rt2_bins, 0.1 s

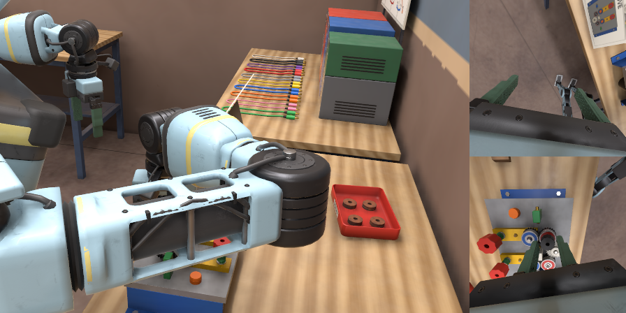R 393 -16 133, -1 -1 -100, -81 58 0, 34. L 412 381 208, 0 0 -100, 0 -100 0, 110. Base. Camera 29 -636 654, 58 68 -45, 78 -62 6

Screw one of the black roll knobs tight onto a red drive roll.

0 128 128 128 128 128 127 255 128 128 128 128 128 128 0 128 128 128
